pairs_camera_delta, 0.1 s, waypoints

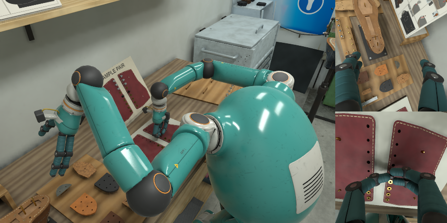R -35 106 1145, -1 81 58, 38 -54 75, 1, tips 0 -10 130, 12 6 130, -12 10 131. L -319 105 678, -55 77 33, -55 -63 55, 126, tips 0 75 145, 12 -74 147, -12 -74 147. Base. Camera 1611, 0 -81 -58

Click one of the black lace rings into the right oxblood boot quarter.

R: position x=+0 y=+3 z=+3 rotation rx=+0.0 ry=+0.1 rz=+0.1 grip=-1 thumb thumb_x=+0 thumb_y=+2 thumb_z=-1 index index_x=+0 index_y=+1 index_z=+1 middle middle_x=+0 middle_y=-4 middle_z=-2 | L: position x=+0 y=+0 z=+0 rotation rx=+0.0 ry=+0.1 rz=+0.1 | base forward=+0 left=+0 turn_left=+0.0
